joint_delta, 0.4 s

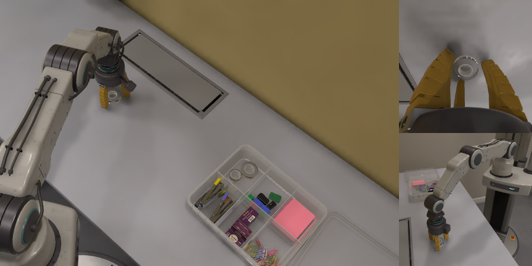R joints 17 80 51 49 -76, 598 -160 11, 0 0 -100, -86 50 0, 62. Torso joints 530. Camera -268 -259 1193, 52 -11 -85, -8 -99 8

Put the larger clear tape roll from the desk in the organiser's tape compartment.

R500500499501500480
